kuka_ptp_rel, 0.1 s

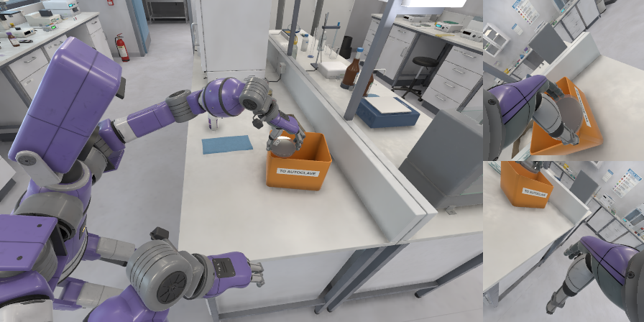R joints 103 68 -41 121 -101 90 -148, 480 -255 160, 0 0 -100, 97 26 0, 96, tips 15 -12 123, 21 106 124, 4 106 125, -13 107 122. L joints 134 22 -76 62 64 -83 32, 700 124 213, 5 11 -99, -100 8 -4, 83, tips 15 2 125, 21 -95 126, 4 -97 125, -13 -93 121. Torso joints 363. Camera 474 -427 673, 11 73 -68, 99 -13 2

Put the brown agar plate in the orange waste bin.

R: PTP_REL {A1 -0.03, A2 0.05, A3 0.02, A4 0.01, A5 0.03, A6 -0.04, A7 -0.02}
L: PTP_REL {A1 0.19, A2 -2.15, A3 0.32, A4 -7.33, A5 0.04, A6 2.09, A7 -4.89}
L: GRIP(68.6)
